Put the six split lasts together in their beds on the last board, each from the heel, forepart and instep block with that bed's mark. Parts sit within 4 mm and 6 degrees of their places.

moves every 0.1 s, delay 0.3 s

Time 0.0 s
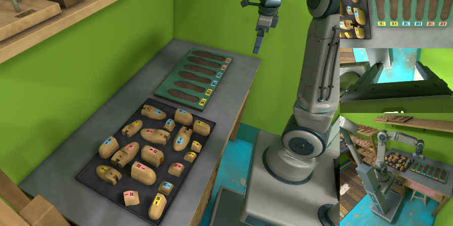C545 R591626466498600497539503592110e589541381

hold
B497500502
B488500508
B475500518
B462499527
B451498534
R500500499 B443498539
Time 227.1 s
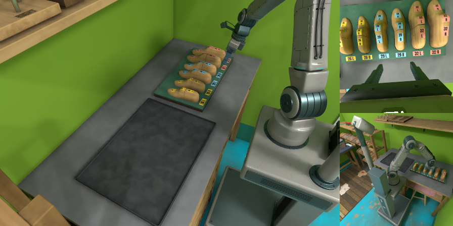C545 R573670511475597509545503589076e606549441

done
